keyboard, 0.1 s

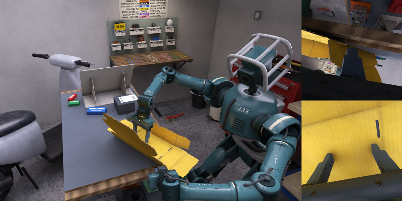R -49 718 885, -11 98 -14, -76 0 65, 75. L 35 707 645, -17 49 85, -98 0 -19, 0. Base. Camera 1596, 0 49 87, 100 -1 0

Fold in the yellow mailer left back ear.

L> r1
